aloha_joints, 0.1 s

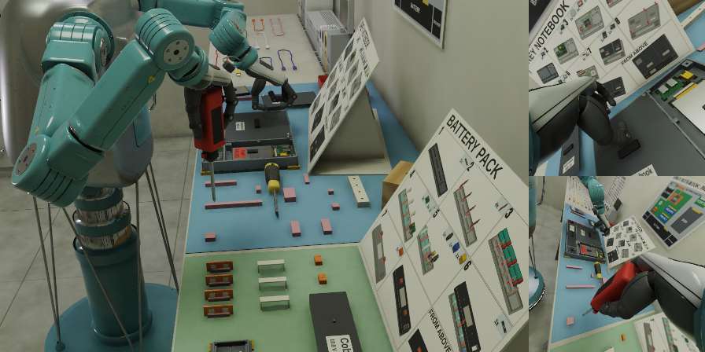R joints 3 63 48 118 111 -102 -23, 336 -395 238, -3 15 -99, 62 78 10, 35, tips 15 13 124, 22 63 126, 3 64 125. L joints 84 28 -88 124 38 -96 93, 464 66 80, 0 0 -100, -100 -3 0, 20, tips 17 -22 107, 17 -72 107, 7 -44 74. Torso joints 247. Base. Camera 402 -1372 624, 2 89 -45, 100 -4 -5
[1.469, 0.494, -1.531, 2.156, 0.661, -1.679, 1.623, 0.21, 0.017, -0.022, 0.107, 0.017, -0.072, 0.107, 0.007, -0.044, 0.074, 0.048, 1.099, 0.845, 2.057, 1.942, -1.786, -0.409, 0.37, 0.015, 0.013, 0.124, 0.022, 0.063, 0.126, 0.003, 0.064, 0.125, 0.247, 0.000, 0.000, 0.000]

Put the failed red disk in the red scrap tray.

[1.450, 0.287, -1.554, 2.110, 0.643, -1.793, 1.725, 0.21, 0.017, -0.022, 0.107, 0.017, -0.072, 0.107, 0.007, -0.043, 0.074, 0.049, 1.101, 0.846, 2.056, 1.944, -1.786, -0.408, 0.21, 0.020, 0.057, 0.110, 0.020, 0.035, 0.113, 0.005, 0.049, 0.118, 0.247, 0.000, 0.000, 0.000]
